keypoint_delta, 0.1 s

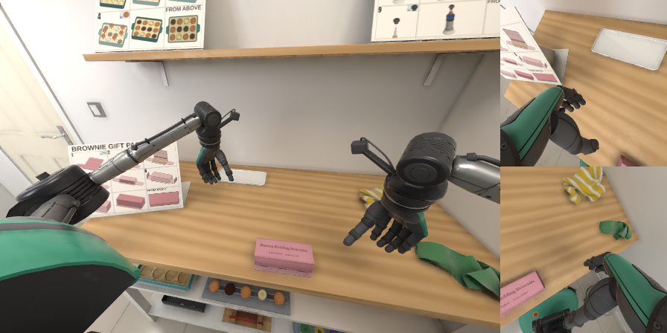R 245 337 226, -40 91 -11, 86 41 31, 96, tips 15 -12 123, 21 105 125, 4 106 126, -13 107 121, -28 104 102. L -98 335 462, 38 89 -25, 66 -45 -60, 71, tips 15 -4 124, 21 -90 125, 4 -90 125, -13 -90 122, -28 -92 108. Base. Head 28 30. Camera 535, -1 53 85, 100 2 0

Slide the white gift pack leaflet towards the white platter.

R500494497504502493502500500t500500500i500501500m500500500r500500500l500501500 L482488542477510485486503512t500500500i500500500m500500500r500500500l500500500 B500500500 E499500
